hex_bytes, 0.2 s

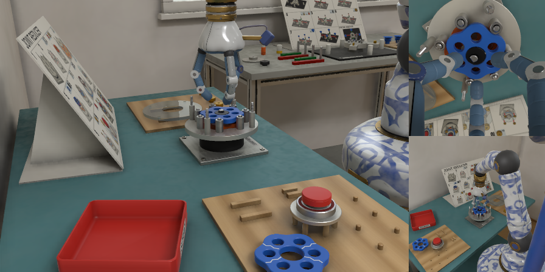R 29 240 868, -1 100 1, -65 0 -76, 39, tips 0 -27 147, 24 14 147, -24 14 147. Base. Camera 361, -1 36 93, 100 3 0

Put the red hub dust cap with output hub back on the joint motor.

81C8107C7800800800B648007E77F68118098067DF814800800800800
